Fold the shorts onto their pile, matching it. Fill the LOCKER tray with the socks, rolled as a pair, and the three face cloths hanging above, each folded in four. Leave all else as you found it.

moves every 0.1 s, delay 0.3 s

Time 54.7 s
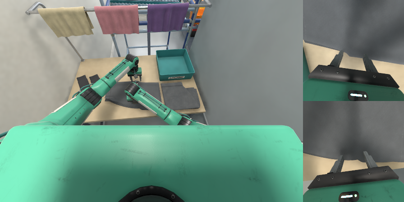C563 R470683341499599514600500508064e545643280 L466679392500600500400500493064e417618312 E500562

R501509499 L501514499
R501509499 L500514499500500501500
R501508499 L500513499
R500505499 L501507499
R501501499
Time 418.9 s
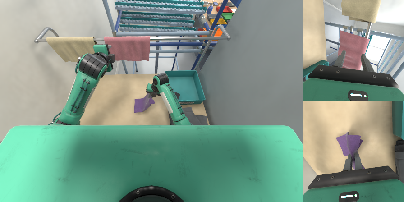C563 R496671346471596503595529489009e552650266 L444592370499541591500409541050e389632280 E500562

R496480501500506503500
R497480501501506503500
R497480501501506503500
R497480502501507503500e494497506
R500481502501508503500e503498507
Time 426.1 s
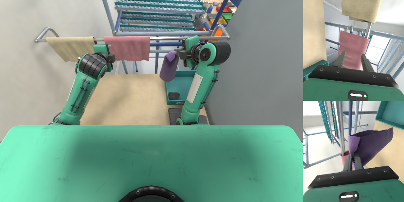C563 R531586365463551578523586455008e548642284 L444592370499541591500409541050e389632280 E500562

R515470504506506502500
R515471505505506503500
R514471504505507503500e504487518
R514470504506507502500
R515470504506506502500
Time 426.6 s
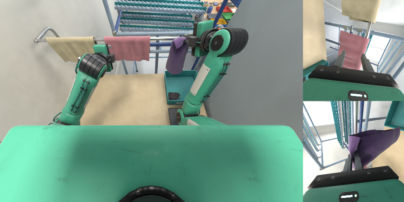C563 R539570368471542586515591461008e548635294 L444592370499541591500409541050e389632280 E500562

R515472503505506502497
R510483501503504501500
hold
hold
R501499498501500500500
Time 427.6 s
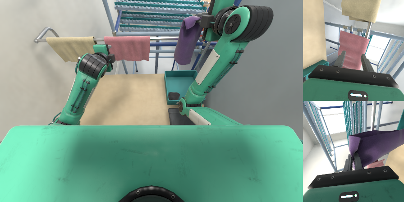C563 R547553371481532593507595469008e550627304 L444592370499541591500409541050e389632280 E500562

R507486501503503501500
R513474503505505502500
R514471506504506502500
R513473509502505501500
R512474510501505500500
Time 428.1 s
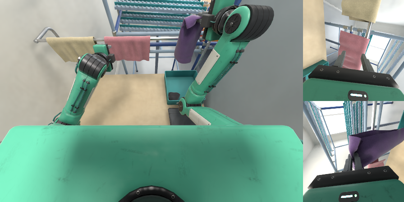C563 R547553371482532593507595469008e550626305 L444592370499541591500409541050e389632280 E500562

R512474509501505500500
R512473509501505500500
R512473509501505501500e508477516
R512474509501505501500
R511475511501504500500
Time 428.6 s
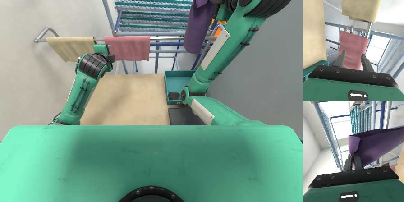C563 R554538376491527596503596473008e552614316 L444592370499541591500409541050e389632280 E500562

R507482518
R502491525500501500500
R500495529
R499497530500500501500
R500503527499500501500
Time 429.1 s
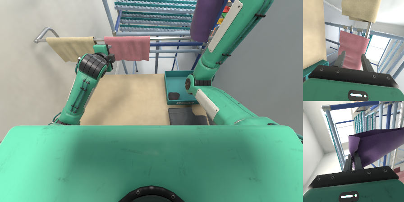C563 R560525384499527596501596473008e555602324 L444592370499541591500409541050e389632280 E500562

R500510523499500500500
R501513520498500500500e504505498
R500514518
R501521511498500500500
R501530503497500500500
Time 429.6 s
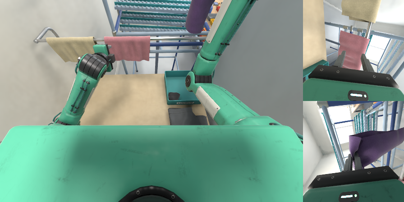C563 R560526400499529596500596471008e555599325 L444592370499541591500409541050e389632280 E500562

R501533498497500500500
R501534497497500501500
R501534498497501501500
R501533498497501500500
R500528494497500500500e503519486
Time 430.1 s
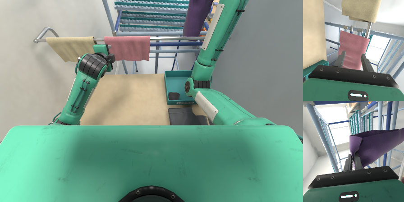C563 R560539405499534594501594466008e556607320 L444592370499541591500409541050e389632280 E500562

R500523490497500500500
R501521487498500500500
R501519487498500500500
R501512492
hold
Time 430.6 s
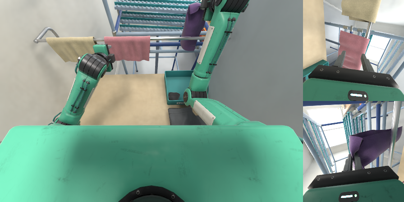C563 R560556403499539592500592461008e556618313 L444592370499541591500409541050e389632280 E500562

hold
hold
hold
hold
hold
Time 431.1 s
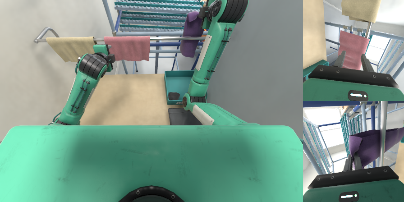C563 R560562400499540592500592460008e555622309 L444592370499541591500409541050e389632280 E500562

R501499498
hold
hold
hold
hold
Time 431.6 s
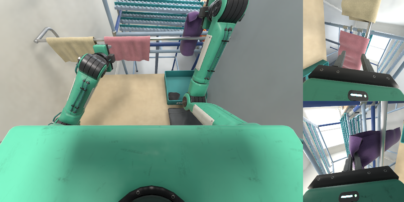C563 R560561400499540592500592460008e555622309 L444592370499541591500409541050e389632280 E500562

hold
hold
hold
hold
hold
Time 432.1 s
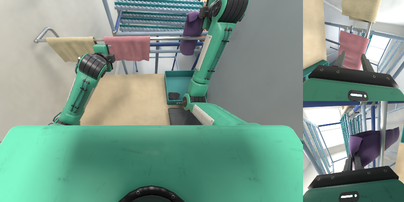C563 R560562400499540592500592460008e555622309 L444592370499541591500409541050e389632280 E500562

hold
hold
hold
hold
hold
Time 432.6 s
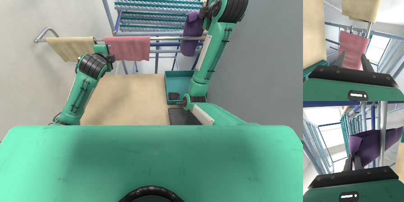C563 R560562400499540592500592460008e555622309 L444592370499541591500409541050e389632280 E500562

hold
hold
hold
hold
hold
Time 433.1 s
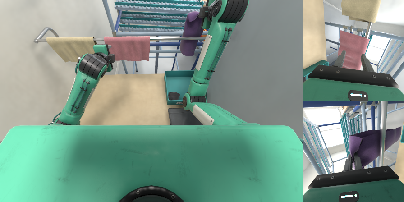C563 R560562400499540592500592460008e555622309 L444592370499541591500409541050e389632280 E500562

hold
hold
hold
R500486501501500500500
R500474504502500500500
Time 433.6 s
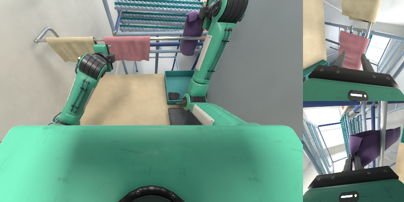C563 R560562400499540592500592460008e555622309 L444592370499541591500409541050e389632280 E500562

R500469505503500500500
R501469505503500500500
R501468505503500501500
R501468504503500501500
R501467500504500500500e504480514
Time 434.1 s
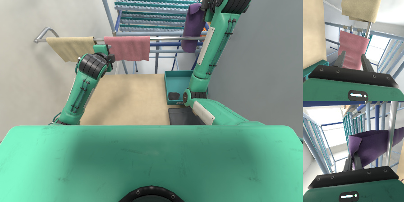C563 R560553402499538593501593462008e555617314 L444592370499541591500409541050e389632280 E500562

R501465495504500500500e505479513
R501464493504500500500
R501463493504500500500
R501464493503500500500
R500466491503500500500
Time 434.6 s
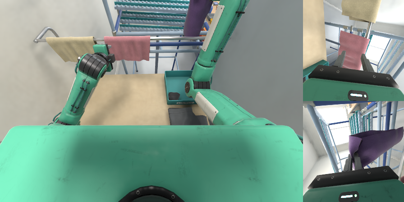C563 R560536404499533595500595467008e556605322 L444592370499541591500409541050e389632280 E500562

R498479483503500500500
R495492473503500500500
R493498468
R493499468502500501500e497509496
R493499468502500501500
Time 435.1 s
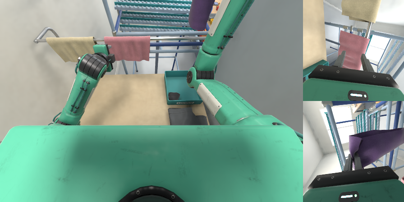C563 R560519399499528596501596472008e555594327 L444592370499541591500409541050e389632280 E500562

R494501470502500500500
R492510477
R491520485499500500500
R490524489
R490525488
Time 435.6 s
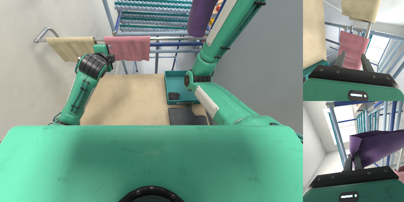C563 R555519383499524597500597476008e553598325 L444592370499541591500409541050e389632280 E500562

R489525487500500500500e497525484
R490525487499500500500e498524484
R490525488e496523482
R490525489499500500500e495523480
R490525489e496523479
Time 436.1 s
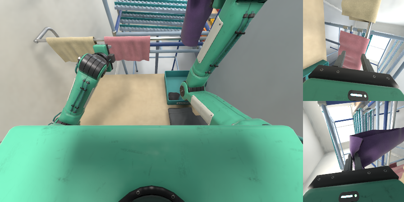C563 R549532376499525597500597475008e550610318 L444592370499541591500409541050e389632280 E500562

R490523489e497522480
R494514492
hold
hold
R501499499
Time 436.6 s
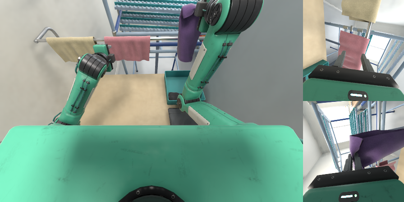C563 R543545371499527596501596473008e547623308 L444592370499541591500409541050e389632280 E500562

hold
hold
R501499498500500500500
hold
R497508499499500500500
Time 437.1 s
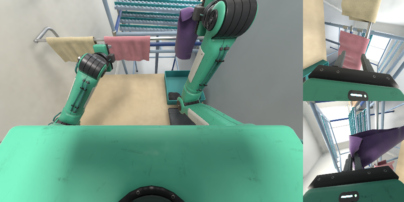C563 R543547370499527596501596473008e547624307 L444592370499541591500409541050e389632280 E500562

R491520499497500500500
R487527498496500500500
R486529498495500500500
R487529498495500500500e498516480
R488529499495500501500e500515480
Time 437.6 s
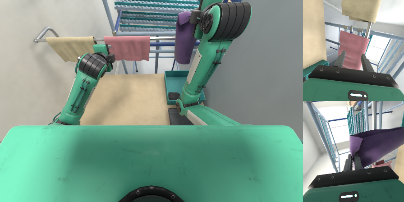C563 R541551370499529596501596471008e546626304 L444592370499541591500409541050e389632280 E500562

R488529499495500501500e498514480
R487529498495500500500e496514481
R487528498496500500500e496513481
R486528498495499500500e497512481
R487528498495500500500e497510482
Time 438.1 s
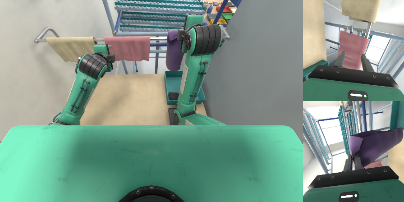C563 R534566370499537593500593463008e544635293 L444592370499541591500409541050e389632280 E500562

R487529498495500500500e497510482
R487529498495500500500e500509484
R487528499495500500500e513508490
R488529501495500500500e517507493
R489530503495500500500e508507491
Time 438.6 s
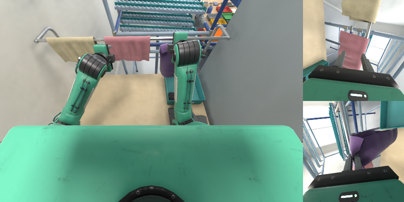C563 R526584370499546589500589454008e542641283 L444592370499541591500409541050e389632280 E500562

R489531504495499500500e501507488
R488531504496499500500e499506487
R488531504495500500500e498505488
R488531504495500500500e497504490
R488531504495500500500e497504491
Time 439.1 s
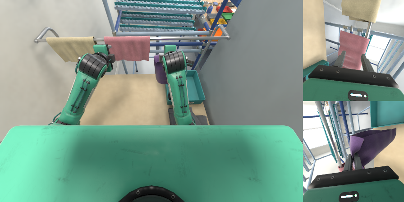C563 R518600372499554584501584446008e546645277 L444592370499541591500409541050e389632280 E500562

R488531503495500500500e497503492
R488530504496500500500e497502493
R489531504496500501500e497502494
R492528506495500500500
R495523510496500500500
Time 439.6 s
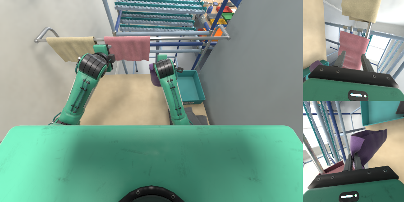C563 R511618375499561579501579439008e545647271 L444592370499541591500409541050e389632280 E500562

R497521513496500500500
R497521513496500500500
R497520513496499501500e506496512
R497520512496499501500e515496517
R499514509497500500500e513496514
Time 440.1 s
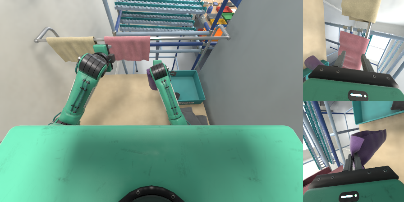C563 R507633380500567574501574433007e543647270 L444592370499541591500409541050e389632281 E500562

R501506503e506498507
hold
hold
hold
R501499499
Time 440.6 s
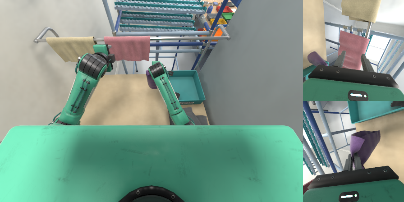C563 R505641386499571570501570429007e547646275 L444592370499541591500409541050e389632280 E500562

hold
hold
hold
R501505496
R501512494
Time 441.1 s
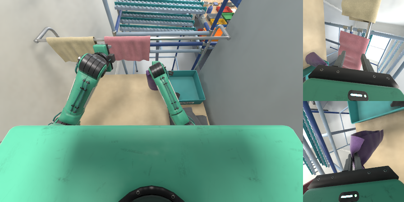C563 R505641386499571570501570429007e547646275 L444592370499541591500409541050e389632280 E500562

R501516493
R501515492
R501513490
R501512487
R501511486
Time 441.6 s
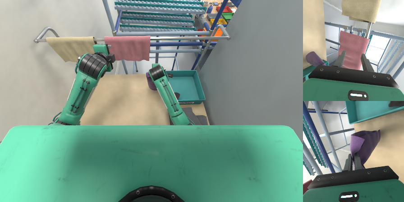C563 R505646384499571570501570429007e548647272 L444592370499541591500409541050e389632280 E500562

R501511486e506504488
R501511486e507504488
R502511485e505504487
R502511485e504505486
R501511486e504504487
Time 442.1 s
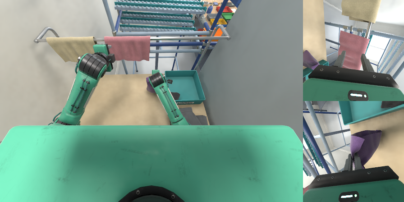C563 R505652379499571571501571429007e550650265 L444592370499541591500409541050e389632280 E500562

R500511486
R501511486
R501511485
R502511485
R502511486
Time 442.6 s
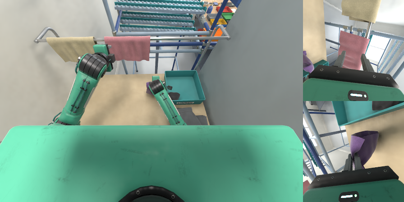C563 R506659371499571571501571429007e552652257 L444592370499541591500409541050e389632280 E500562

R501512486
R501511486
R501511486e506502489
R501511486e507502489
R501511485e505501487
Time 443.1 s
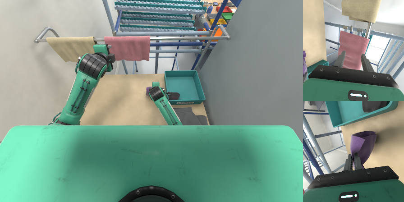C563 R506666363499571571501571429007e554654249 L444592370499541591500409541050e389632280 E500562

R501511485e504501487
R501511485
R501511486
R501511486
R502511486
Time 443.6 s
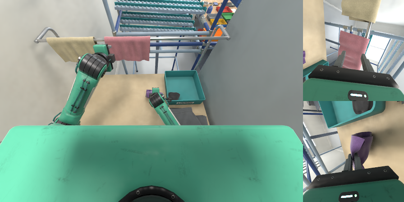C563 R506673356499571570501570429007e556655242 L444592370499541591500409541050e389632281 E500562

R502511485
R501511484
R501511485e505500488
R501510485e506500490
R501511485
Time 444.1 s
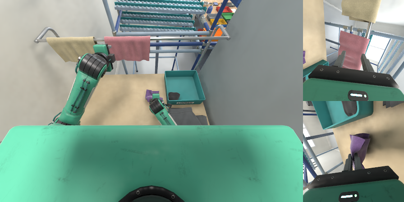C563 R506679349499571571501571429007e558655234 L444592370499541591500409541050e389632281 E500562

R501511485
R501511485
R501511484
R501510485
R501510485
